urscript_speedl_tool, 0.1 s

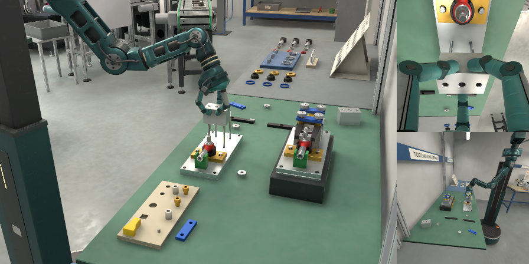R 43 538 1283, 2 99 12, -66 -8 75, 39, tips 0 -15 145, 14 8 148, -45 26 153. Base. Camera 699, -1 43 90, 100 2 0

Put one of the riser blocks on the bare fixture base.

speedl(in_tool([0.001, -0.006, 0.101, 0.00, 0.00, 0.00]), a=5)
rq_move(214)
set_thumb([0.000, 0.000, 0.000])
set_index([0.000, 0.000, 0.000])
set_middle([0.000, 0.000, 0.000])
set_base([0.000, 0.000, 0.00])
